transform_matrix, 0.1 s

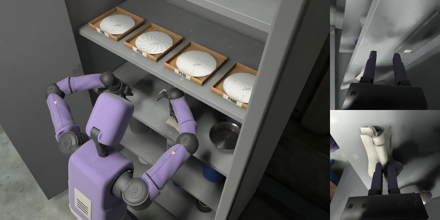R 499 -29 52, 17 -1 -99, 98 -7 17, 8. L 440 217 79, 45 -16 -88, 85 40 36, 30. Camera -225 -531 1110, 51 42 -75, 63 -78 0
right matrix: 0.072 0.983 0.169 0.499 0.997 -0.071 -0.011 -0.029 0.001 0.170 -0.985 0.052; gripper: 0.008
left matrix: -0.293 0.845 0.447 0.440 0.905 0.396 -0.155 0.217 -0.308 0.359 -0.881 0.079; gripper: 0.030

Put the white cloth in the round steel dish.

right matrix: 0.071 0.983 0.169 0.499 0.997 -0.071 -0.011 -0.030 0.001 0.170 -0.985 0.051; gripper: 0.006
left matrix: -0.293 0.845 0.447 0.440 0.905 0.396 -0.156 0.217 -0.309 0.359 -0.881 0.078
